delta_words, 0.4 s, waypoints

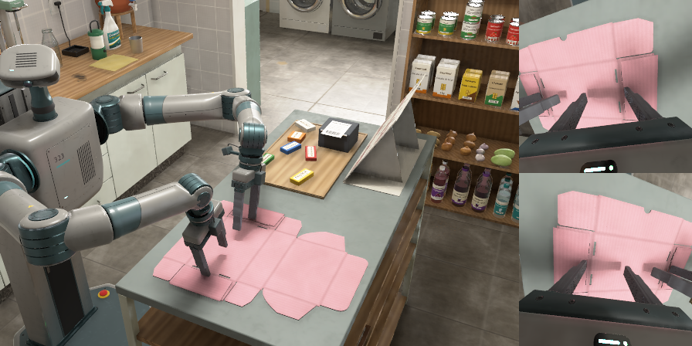R -136 959 1126, 11 97 22, 42 -25 87, 90. L -57 959 1291, -11 97 -23, 42 25 87, 90. Base. Camera 992, -1 52 85, 100 1 0

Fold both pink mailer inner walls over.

R left 9 up 39 near 19 tipnear 5 tipleft 3 close 1 L right 9 up 39 away 19 tipaway 5 tipright 2 close 1 B500500500
